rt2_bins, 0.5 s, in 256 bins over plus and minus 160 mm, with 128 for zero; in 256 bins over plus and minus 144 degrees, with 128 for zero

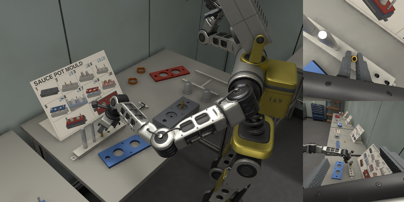R 312 -148 542, 56 82 -16, 79 -46 40, 110. L 621 230 63, 50 2 -87, 3 -100 -1, 11. Base. Camera 76 1055 944, 28 -75 -60, -94 -35 1

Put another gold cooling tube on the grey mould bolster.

0 128 128 128 128 128 128 0 128 127 140 128 128 127 254 128 128 128
